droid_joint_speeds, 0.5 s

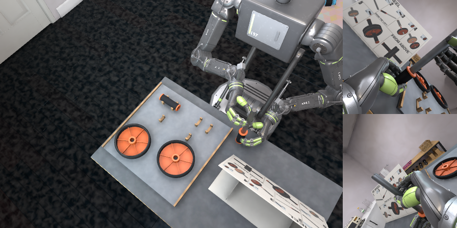R joints 35 7 -56 114 -16 -48 129, 474 152 225, 30 95 -3, 95 -30 7, 13, tips 15 32 124, 21 61 125, 3 60 124, -12 59 121, -28 58 109. L joints -7 34 -24 124 -35 -33 146, 474 157 67, 70 -70 -14, -71 -70 -1, 26, tips 16 -25 124, 21 -66 125, 5 -67 125, -12 -66 122, -28 -63 109. Torso joints 378. Base. Camera 941 250 1156, -30 -34 -89, -62 78 -8

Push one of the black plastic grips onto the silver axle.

[-0.04, 0.01, 0.00, -0.03, -0.05, 0.06, 0.02, 1.00, 0.000, 0.000, 0.000, 0.000, 0.000, 0.000, 0.000, 0.000, 0.000, 0.000, 0.000, 0.000, 0.000, 0.000, 0.000, 0.00, 0.00, 0.00, 0.01, 0.01, -0.01, 0.00, 0.88, 0.000, 0.000, 0.000, 0.000, 0.000, 0.000, 0.000, 0.000, 0.000, 0.000, 0.000, 0.000, 0.000, 0.000, 0.000, -0.002, 0.000, 0.000, 0.000]
